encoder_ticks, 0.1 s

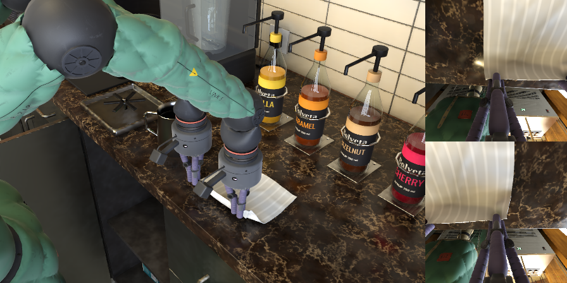R joints 13 11 29 91 -27 47 -28, 493 -322 50, 1 0 -100, 53 -85 1, 5. L joints -39 48 15 77 -20 54 85, 486 -182 50, 1 0 -100, 53 -85 1, 4. Torso joints 323. Camera 35 -782 681, 53 62 -58, 76 -65 0
2201,2169,2378,3087,1741,2577,1734,5,1608,2600,2216,2920,1821,2659,3011,4,323

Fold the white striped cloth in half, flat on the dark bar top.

2196,2173,2368,3076,1749,2594,1729,4,1610,2601,2208,2910,1824,2675,3003,0,323
